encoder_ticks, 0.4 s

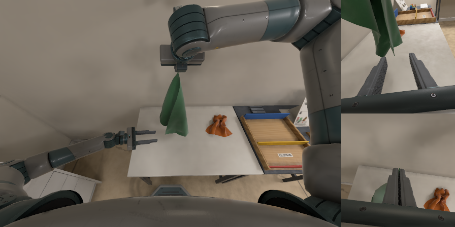R joints 107 22 -87 128 -115 99 103, 583 -30 561, 71 1 -71, 2 -100 0, 2. L joints 24 55 -67 106 140 -22 -103, 462 104 161, 23 -93 -30, -97 -24 0, 50. Torso joints 938. Base. Head 0 52. Camera 131 2 827, 61 0 -79, 0 -100 0
3268,2295,1063,3503,738,3176,3215,2,2322,2668,1286,3259,3645,1795,879,50,938,0,0,2048,2047,2639

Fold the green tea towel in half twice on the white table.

3269,2294,1064,3502,740,3176,3215,0,2286,2579,1324,3218,3612,1836,883,50,937,0,0,2048,2048,2639
